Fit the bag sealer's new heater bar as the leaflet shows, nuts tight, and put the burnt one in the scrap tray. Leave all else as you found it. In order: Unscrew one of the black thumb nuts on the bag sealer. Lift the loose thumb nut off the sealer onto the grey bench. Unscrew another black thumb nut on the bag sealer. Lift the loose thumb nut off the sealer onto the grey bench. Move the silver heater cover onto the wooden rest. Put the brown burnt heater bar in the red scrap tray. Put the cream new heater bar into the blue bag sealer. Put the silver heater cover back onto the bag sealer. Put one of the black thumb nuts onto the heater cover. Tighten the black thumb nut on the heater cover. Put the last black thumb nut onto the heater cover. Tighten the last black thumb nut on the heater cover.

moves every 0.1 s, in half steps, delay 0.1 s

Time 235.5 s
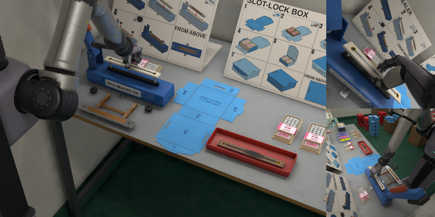C541 R464784626499600501549500587018t511524604i519555605m505555605r492536547e441680564

hold
hold
hold
hold
hold
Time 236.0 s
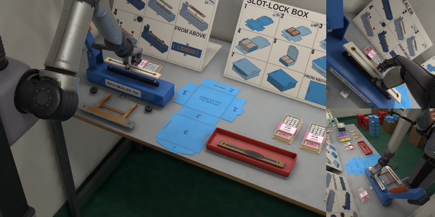C541 R464785626499600501548500588018t511524604i519555605m505555605r492536547e443681564

R496498498
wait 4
R498500499
R498502499
R498504499
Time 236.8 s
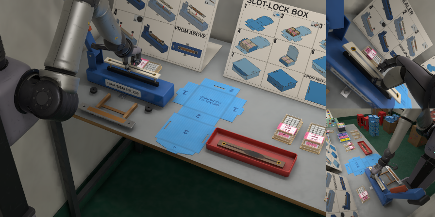C541 R464785626499600501548500588018t511524604i519555605m505555605r492536547e442680564

R498504499
R498504499
R498504499
hold
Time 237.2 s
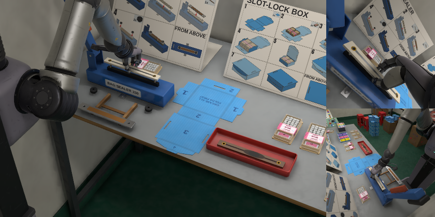C541 R464786626499600501548500588018t511524604i519555605m505555605r492536547e443681565

hold
hold
R498498499500502500500
hold
hold
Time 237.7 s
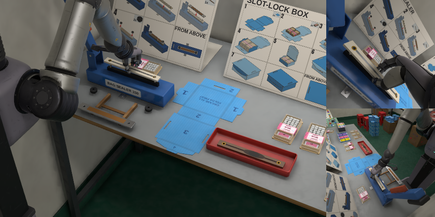C541 R464787626499600501549500587018t511524604i519555605m505555605r492536547e443681565

R498498499500502500500
hold
hold
hold
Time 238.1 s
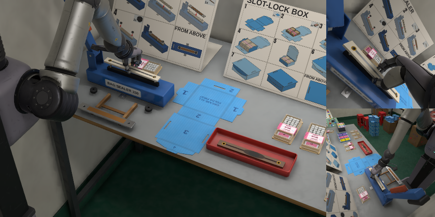C541 R464787626499600501550500587018t511524604i519555605m505555605r492536547e443681565

R500498500
R499498502
hold
Rm500487495
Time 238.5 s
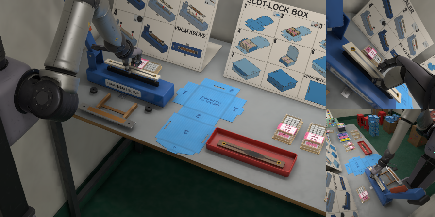C541 R464787626499600501550500587018t511524604i519555605m505555605r492536547e443681565

hold
hold
R498500499
R498502499
R498504499
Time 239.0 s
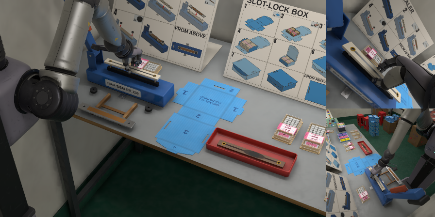C541 R464787626499600501550500587018t511524604i519555605m506555605r492536547e442682565

R498506499
R498506499
R498508499500498500500
R498506499
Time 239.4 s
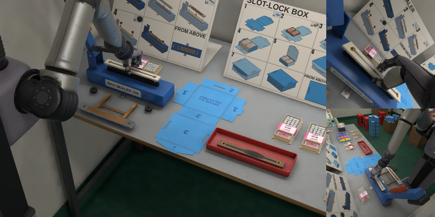C541 R464788626499600501550500587018t511524604i519555605m506555605r492536547e443682566

R498506499
hold
Rt504526490
hold
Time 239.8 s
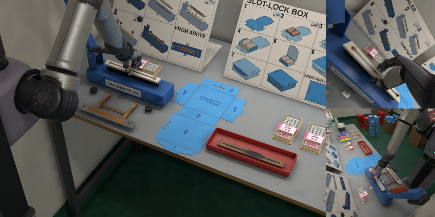C541 R464789626499600501549500587018t511524604i519555605m506555605r492536547e444683566

hold
R498500499
R498502499
R498504499
R498506499
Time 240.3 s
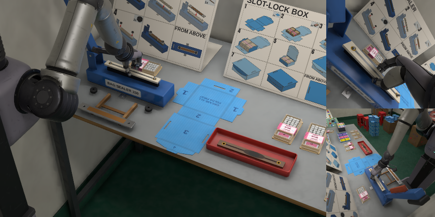C541 R464790626499600501549500587018t512524604i519555605m506555605r492536547e444683566

R498508499
R498508499
R496508498500502500500
R496506498
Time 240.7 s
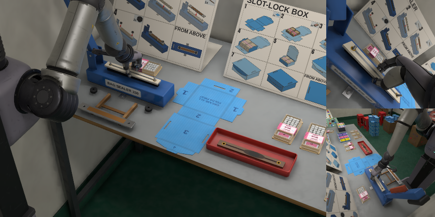C541 R464791626499600501549500587018t512524604i519555605m506555605r492536547e445685567

hold
R498500499
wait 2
Rt502514496i500493498m499493498
Rt499500500i500499500m500499500
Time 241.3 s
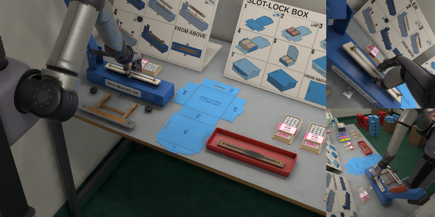C541 R464792626499600501550500587018t512524604i520555605m506555605r492536547e445685567

Rt500499500i500502500m500501500
Rt500498500i499503500m500503500
Rt500497500i499504500m500504500
R498500499t501492500i500508500m500508500r500499502
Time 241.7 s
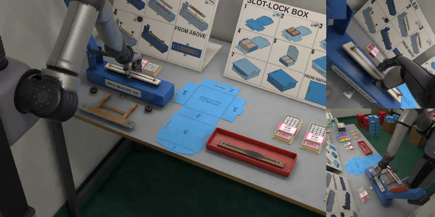C541 R464792626499600501550500587023t511521604i519557605m505558605r492536547e445685567

Rt501492500r500499504
Rt501495500r500498505
Rr500499505
Rr500499504
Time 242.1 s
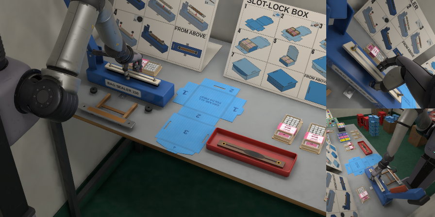C541 R464792626499600501550500587038t512514604i520564605m506565606r492534551e445685567

Rr500500503
hold
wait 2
R498488499
R498476499
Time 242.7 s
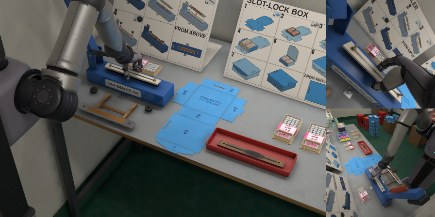C541 R464792626499600501550500587038t512514604i520565605m506565606r492534555e445685567

R498464499
R497458496
R491458487
R484464473
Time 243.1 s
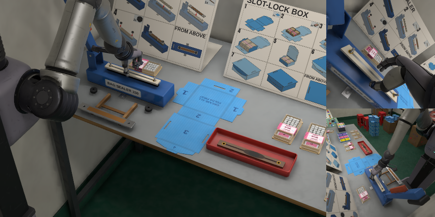C541 R464786626499600501550500587038t512514604i520565605m506565606r492534555e442680565

R475478459
R469490449e509474471
R466502446
R466508441
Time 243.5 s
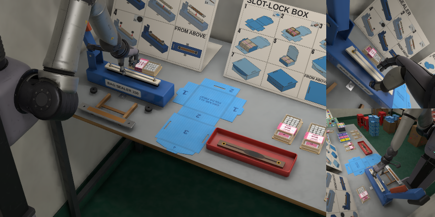C541 R461783621499600501550500587038t512514604i520565605m506565606r492534555e441677561

R467516440498498499500
R467520440
R466524441
R465528443
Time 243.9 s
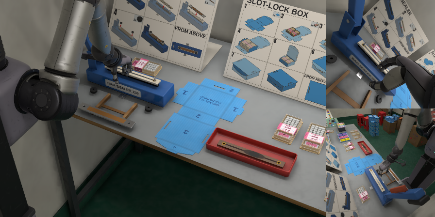C541 R456785611499600500549500587038t512514604i520565605m506565606r492534555e445675558

R467530444
R469532445499498497500
R469530445
R471528446
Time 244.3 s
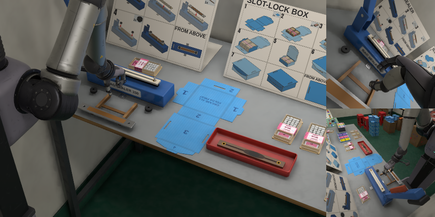C541 R450790601499600500549500587038t512514604i520565605m506565606r492534555e448676558

R472526447
R474526452
R478530458
R480532468
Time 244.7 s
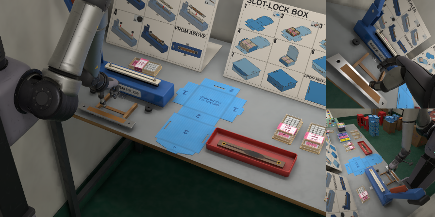C541 R446795593500600500548500587038t512514604i520565605m506565606r492534555e450680560

R488534479
R492530489
R497522496
hold
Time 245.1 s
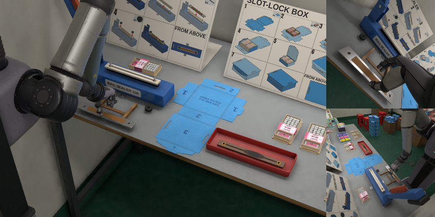C541 R444800588500600500548500587038t512514604i520565605m506565606r492534555e452685564

hold
hold
R498498499
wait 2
R497504501t500498500i500502500m500502500
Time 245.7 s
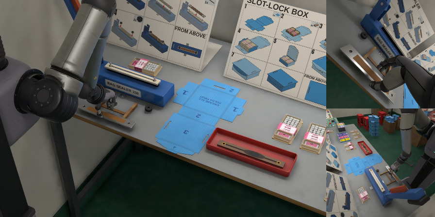C541 R444802588500600500548500588038t512514604i520565605m506565606r492534555e453687565

R499508502
R499514502
R499516502
R498518499
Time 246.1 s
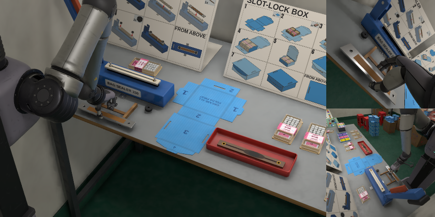C541 R444803589500600500548500588042t512512604i520566605m506567606r492534555e453688566

R498516499
hold
hold
hold
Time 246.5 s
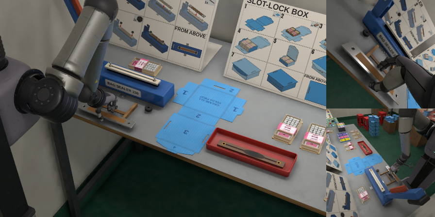C541 R444806589500600500548500587042t512512604i520567605m506567606r492534555e453691568

hold
R499502502t500509500i500492500m500491500
Rt500513500i500488500m500488500
Ri500488500m500487500
Rt501501500i500500499m500500499
R498500499t501509497i499498498m499497497r500500499
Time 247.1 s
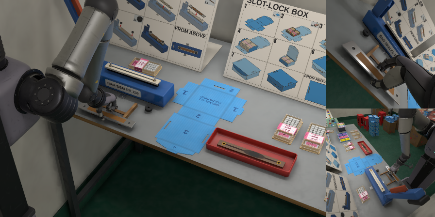C541 R444806589500600500548500587026t512519605i520558606m506558606r492534555e453691568

Rt502519494i499494498m499494496r500500497
Rt502522493i499491498m499491496
Rt501517495i499491498
Rt501510497i499489497m500492498r500500498
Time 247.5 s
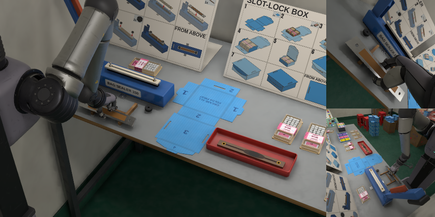C541 R444806589500600500548500587005t514534600i519553604m505552602r492534552e453692568

Rt500505499i499490497m500493499r500500498
Ri500493498m500492498r500500498
Rt500507498m500493498r500500498
Rt501509497i500497500r500500498
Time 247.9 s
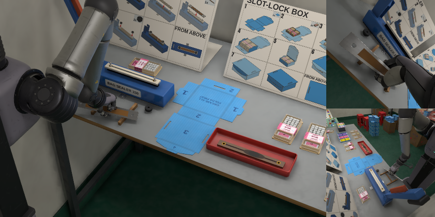C541 R444806589500600500548500587000t513536601i518545602m505547602r492534550e453692568

Rt500506499i500498501m500497500r500501498
R498496499t499499501i500501502m500499501
R498492499t499496502r500501499
R498488499t499496502i500501501r500501499
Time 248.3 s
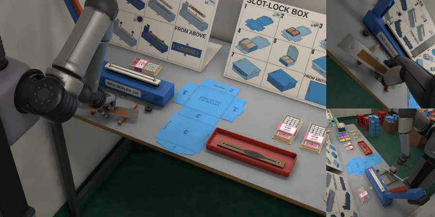C541 R444806589500600500548500587000t512537602i519546604m505545603r492535548e453692568

R498484499t500497501m500500501r500501500
R498480499t501497500i500503500m500505501r500500501
R497478501t501500500i501500500m500502501r500500503
R497478501t501500501r500499503
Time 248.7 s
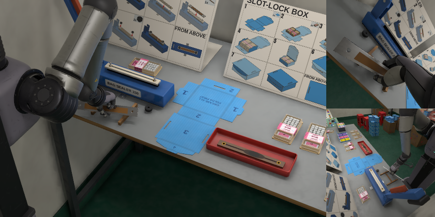C541 R444804589500600500548500588002t512532603i519548605m505546604r492535548e453689567

R497480501t500500501r500499503
R498484499m500499500
Rr500500502
Rr500500502
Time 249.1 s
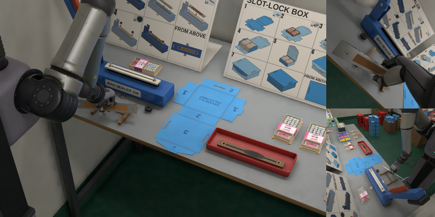C541 R444801589500600500548500588005t512531604i520548605m505548605r492534551e452686565

Ri500501501
hold
Rt501500500r500500501
Ri499499500
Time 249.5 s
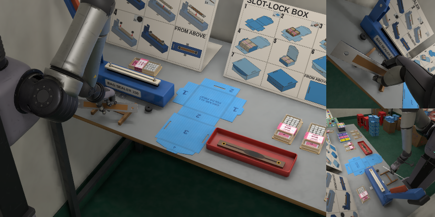C541 R444800589500600500548500588005t512531604i520549606m505548605r492534553e452686564

R499500502500502500500
R499500502500504500500
R501500503500506500500
R501500503500508500500
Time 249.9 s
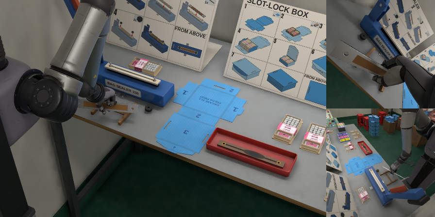C541 R444801589500600500549500587006t512530605i520549606m505548605r492534554e452686565

R502500505500510500500
R500500504500510500500
R500500504500512500500
R500502504500512500500
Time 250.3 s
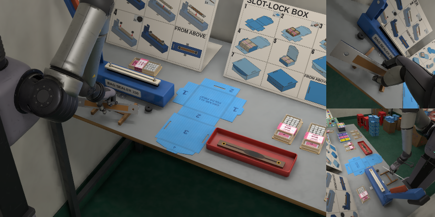C541 R444801590500600500554500584006t512530605i520549606m505548605r492534554e451686565

R502502505500512500500
R501502507500512500500
R503500508500512500500
R501500507501514498500
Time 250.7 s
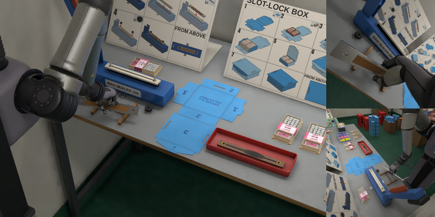C541 R445801590500600500559500581006t512530605i520549606m505548605r492534554e450686566

R502500505501514498500
R502500505500514500500
R502502505500514500500
R502504505500514500500
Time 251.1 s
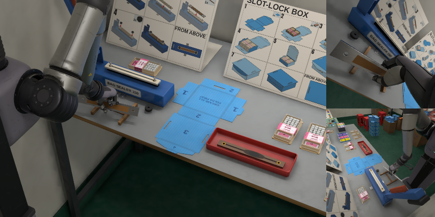C541 R445802591500600500565500576006t512530605i520549606m505548605r492534554e449687567

R501506503500516500500
R501506503500516500500
R499506502500514500500
R499506502500514500500
